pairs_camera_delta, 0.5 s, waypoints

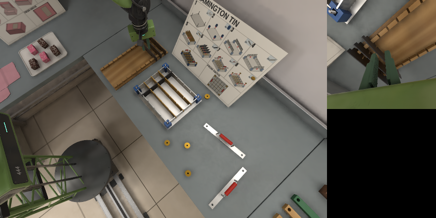R -87 -309 758, 7 31 95, -96 26 -1, 17. Base. Camera 1556, -7 -31 -95

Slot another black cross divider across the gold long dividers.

position x=-24 y=-51 z=+23 rotation rx=-1.5 ry=-6.7 rz=-20.6 | base forward=+0 left=+0 turn_left=+0.0
